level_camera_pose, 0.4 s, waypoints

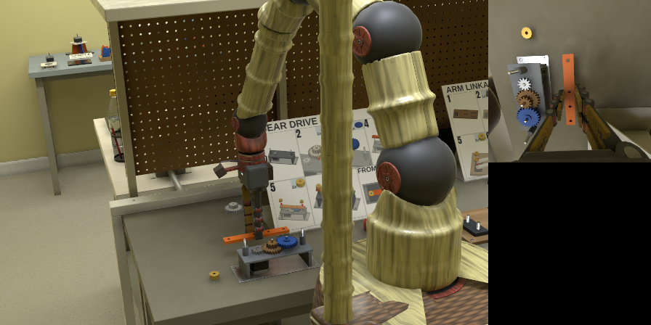R -8 722 1452, 1 100 -2, -29 2 96, 21. Base. Camera 783, -2 35 94, 100 5 0
R498681613501600498471502596021 B500500500

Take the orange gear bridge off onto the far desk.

R498687613501600499471501596012
